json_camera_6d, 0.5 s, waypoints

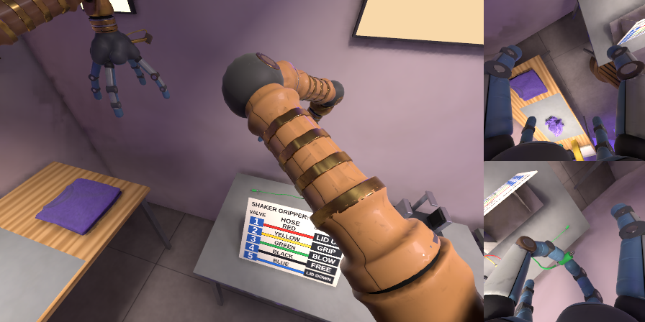R 185 -48 860, -37 61 70, 18 -69 70, 9, tips 0 -14 162, 116 0 176, 0 15 162, -117 0 177. L -361 -219 665, 0 72 69, 100 -2 3, 195, tips 0 110 179, 110 0 179, 0 -110 179, -110 0 179. Base. Camera 964, 0 -72 -70
{"right": {"position": [0.185, -0.048, 0.860], "rotation": [-0.912, -0.384, -0.145, 0.181, -0.692, 0.699], "gripper": 0.009, "thumb": [0.000, -0.014, 0.162], "index": [0.116, 0.000, 0.176], "middle": [0.000, 0.015, 0.162], "ring": [-0.117, 0.000, 0.177]}, "left": {"position": [-0.361, -0.219, 0.665], "rotation": [-0.037, -0.694, 0.719, 0.999, -0.025, 0.028], "gripper": 0.195, "thumb": [0.000, 0.110, 0.179], "index": [0.110, 0.000, 0.179], "middle": [0.000, -0.110, 0.179], "ring": [-0.110, 0.000, 0.179]}, "base": [0.000, 0.000, 0.000]}

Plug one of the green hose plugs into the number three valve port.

{"right": {"position": [0.188, -0.099, 0.807], "rotation": [-0.854, -0.496, -0.158, 0.264, -0.673, 0.691], "gripper": 0.000, "thumb": [0.000, -0.010, 0.160], "index": [0.116, 0.000, 0.176], "middle": [0.000, 0.009, 0.158], "ring": [-0.116, 0.000, 0.177]}, "left": {"position": [-0.360, -0.219, 0.665], "rotation": [-0.037, -0.695, 0.718, 0.999, -0.024, 0.028], "gripper": 0.195, "thumb": [0.000, 0.110, 0.179], "index": [0.110, 0.000, 0.179], "middle": [0.000, -0.110, 0.179], "ring": [-0.110, 0.000, 0.179]}, "base": [0.000, 0.000, 0.000]}
